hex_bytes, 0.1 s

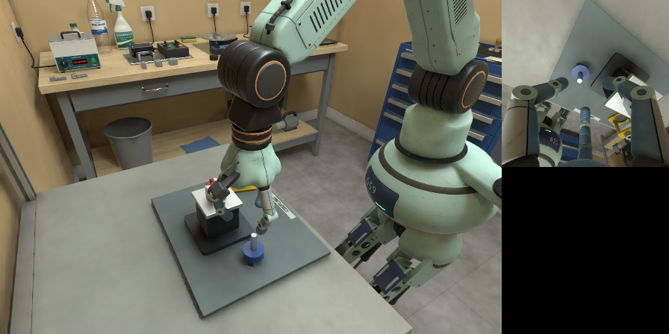R 3 371 395, -1 100 0, -51 -1 86, 59, tips 0 -38 146, 32 19 146, -33 19 146. Base. Camera 497, 1 56 83, 100 -2 0

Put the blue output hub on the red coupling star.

7F67D784980080080094A800800800800800800800800800800800800
